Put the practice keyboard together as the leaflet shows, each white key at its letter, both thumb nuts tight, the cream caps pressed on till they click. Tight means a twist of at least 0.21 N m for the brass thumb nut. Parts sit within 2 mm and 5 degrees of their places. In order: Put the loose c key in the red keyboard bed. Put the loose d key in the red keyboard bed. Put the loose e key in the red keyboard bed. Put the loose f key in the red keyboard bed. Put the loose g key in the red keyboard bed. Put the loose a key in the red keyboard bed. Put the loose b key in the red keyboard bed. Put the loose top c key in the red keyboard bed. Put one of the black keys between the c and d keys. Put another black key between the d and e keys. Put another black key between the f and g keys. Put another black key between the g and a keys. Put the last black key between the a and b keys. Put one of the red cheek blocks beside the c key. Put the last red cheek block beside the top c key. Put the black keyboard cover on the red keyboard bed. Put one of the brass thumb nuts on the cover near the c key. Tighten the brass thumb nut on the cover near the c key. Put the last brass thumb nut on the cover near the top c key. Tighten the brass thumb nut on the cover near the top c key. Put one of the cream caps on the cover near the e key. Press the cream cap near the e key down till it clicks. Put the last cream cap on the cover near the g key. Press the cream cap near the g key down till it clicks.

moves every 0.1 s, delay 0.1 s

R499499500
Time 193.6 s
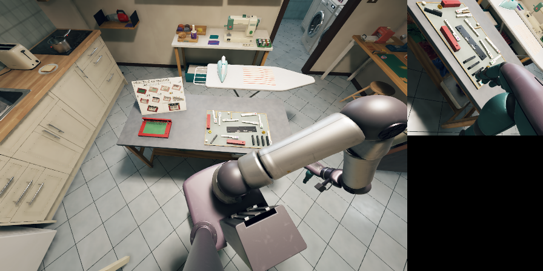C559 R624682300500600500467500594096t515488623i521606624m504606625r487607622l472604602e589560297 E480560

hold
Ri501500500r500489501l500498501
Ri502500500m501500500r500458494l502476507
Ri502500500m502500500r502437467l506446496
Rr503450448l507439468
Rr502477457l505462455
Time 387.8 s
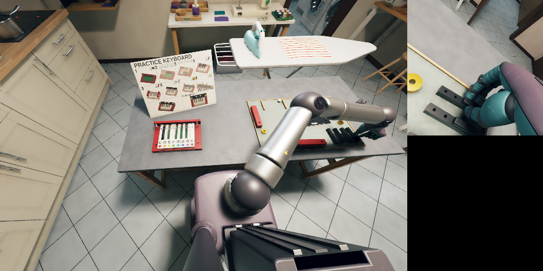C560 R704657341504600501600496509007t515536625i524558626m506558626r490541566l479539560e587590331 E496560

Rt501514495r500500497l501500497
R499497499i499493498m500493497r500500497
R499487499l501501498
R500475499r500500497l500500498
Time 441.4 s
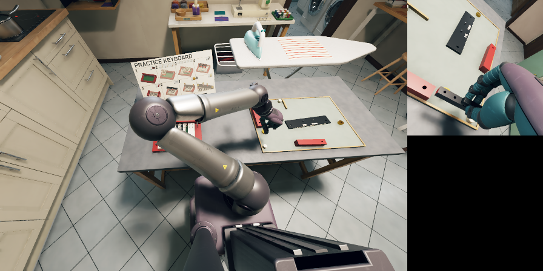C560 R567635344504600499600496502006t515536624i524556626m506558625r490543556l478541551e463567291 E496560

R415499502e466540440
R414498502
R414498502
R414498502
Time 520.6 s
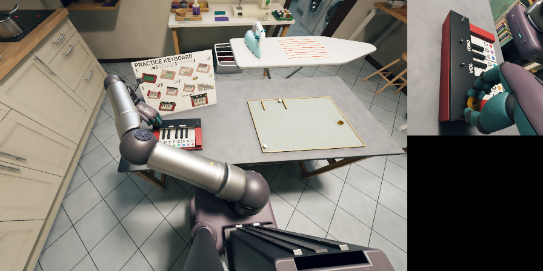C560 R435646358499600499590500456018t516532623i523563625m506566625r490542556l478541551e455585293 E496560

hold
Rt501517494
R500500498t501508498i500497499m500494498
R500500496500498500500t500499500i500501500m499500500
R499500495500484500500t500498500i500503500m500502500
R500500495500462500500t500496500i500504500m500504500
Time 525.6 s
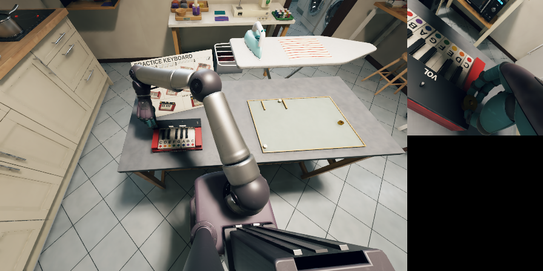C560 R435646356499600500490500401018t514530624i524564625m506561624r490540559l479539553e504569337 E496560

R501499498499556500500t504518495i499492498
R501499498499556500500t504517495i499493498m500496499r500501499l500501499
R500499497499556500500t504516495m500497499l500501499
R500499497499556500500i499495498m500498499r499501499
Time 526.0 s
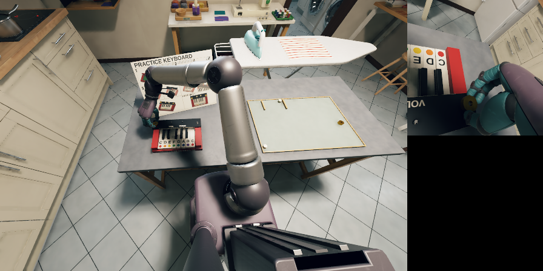C560 R434646356500600500440499420019t514529624i524564625m506561624r490541557l479541552e513561334 E496560

R500500497499556500500t504515496r499501499l500501499
R500500497499556500500i499496499
R500499497500556500500t504517495i499495499r500501499
R500500497500555500500t505519494
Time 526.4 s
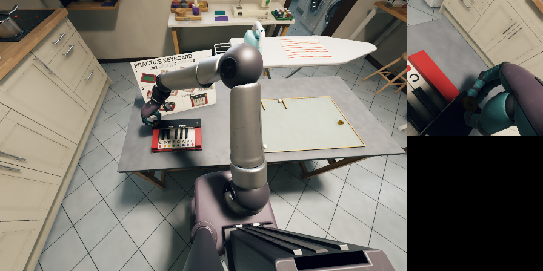C560 R434646357500600499404500471019t513528624i524563625m506561624r490542556l478542551e520549326 E496560

R500500497500555500500t505519495
R499500497500553500500t506518495
R499500497500551500500
R499500497500547500500
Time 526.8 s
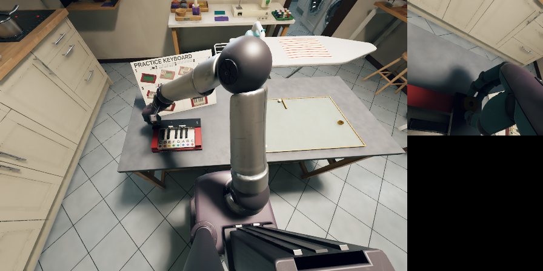C560 R435646357500600499405501531019t512528624i524563625m505561624r490543556l478542551e517540312 E496560

R499500497500542500500t507518495e455491443
R498500497500538500500
R498500497501536500500t507519495m500496499e453503444
R498500497501536500500
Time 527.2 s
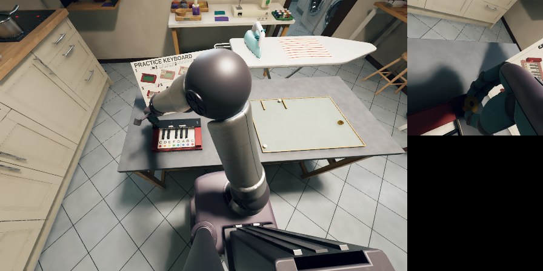C560 R435646357500600498430502571019t513529624i523563625m505562624r490543556l478542551e503535294 E496560

R498500498501538499500t508518495i499494498e451515443
R498500498501541499500
R498500499501547499500
R497500499501551499500
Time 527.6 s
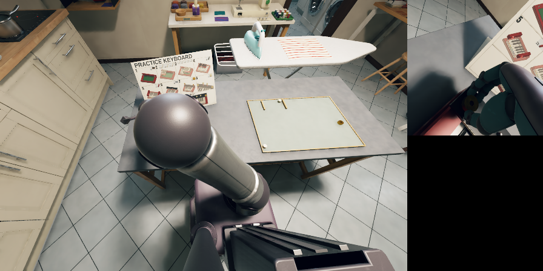C559 R435646357500600497467502594019t514529624i523564625m505562624r490543556l478542551e488539277 E496560

R497500499501554499500
R497500499501555499500
R497500499501555499500
R498500500501555499500
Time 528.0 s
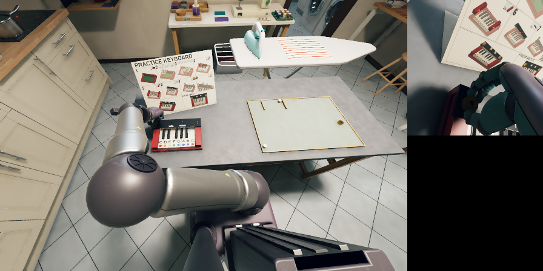C559 R435646357499600498534502594019t514529624i523564625m505562624r490543556l478542551e467557260 E496560

R498500500501555499500
R498500501501556499500
R498500501500556499500
R499500501500555499500
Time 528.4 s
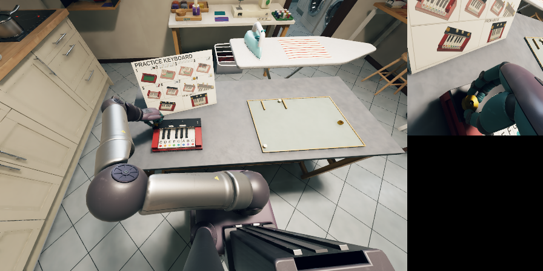C559 R435646357500600499578501563019t514530624i523565625m505563625r490543556l478542551e459567262 E496560

R499500501500555500500
R500500501500555500500
R500500501499555500500t505515495i498490497
R501500502499551499500
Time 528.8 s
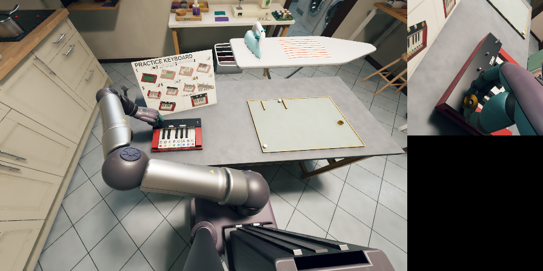C559 R435646356499600500600501506019t516531624i524566625m505563625r490543556l478542551e454578276 E496560

R501500502499543499500
R501500501499532500500
Rt503516495m501494497
hold
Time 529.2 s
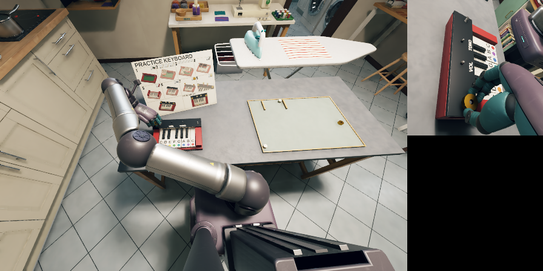C560 R435646356500600499592500460018t516531624i523566625m505563625r490543556l478542551e455583290 E496560

R502500500500503500500
Ri499489497m500493498
R502499501t503517495
hold
Rt502517495
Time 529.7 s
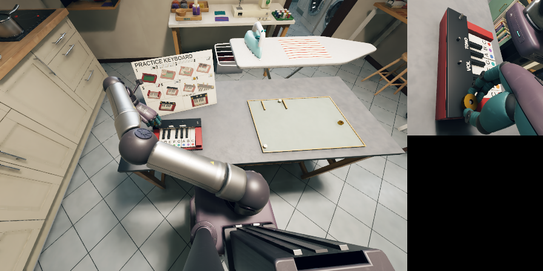C559 R435646356500600499590500456018t516531624i523566625m506562625r490543556l478542551e455583292 E496560

Rt502513496i499491498m500495498
R502500501500499500500t501505498i500497499m500498499
R502500501500496500500t500499500i500501500m500501500
R502500501501478501500t500497500i500503500m500503500
R502500501501457501500t500496500i500505500m500505500
R501499499501440501500t500490500i500509500m500511500r500499502l500499501e497481442
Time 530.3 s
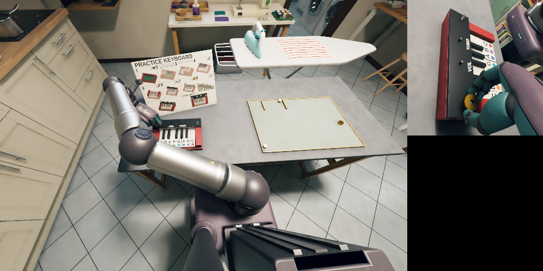C560 R435647356499600499594500467024t516528624i523568625m506566625r490543556l478542551e455582287 E496560

R501498499501432501500t500492500i500505500m500511500r500498506l501498505
R501498499501429500500m500507500r500499505l500498504
R502498500501428500500m500501500r500499503l501499506
R501499499502428500500m500498500r500498503
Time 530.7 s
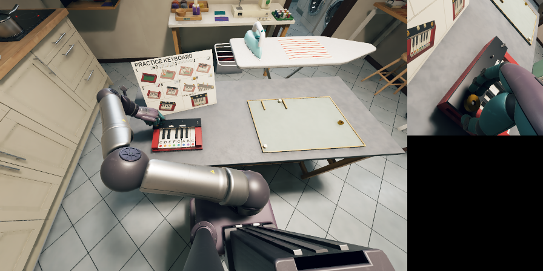C559 R435646357498600498591502540040t516520624i524574625m506576625r490541561l478540555e457571268 E496560

R501499499502429501500r500498504l501499504
R501500498502429501500r500499503l500500502
R501499499501429501500r500500502l500500501
R500500498501434501500r500501501
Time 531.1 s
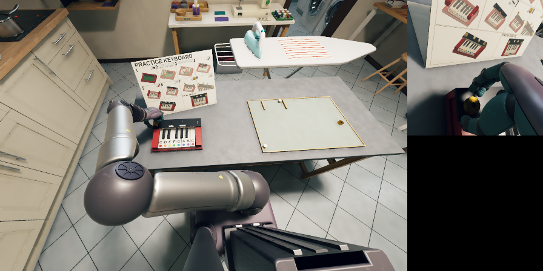C559 R435646357499600498534502594040t516520624i524574625m506574625r490539565l479539559e470554261 E496560

R500500499501440501500r500501501
R500499498501446502500
R500498499501453502500e552468554
R500497499501459502500
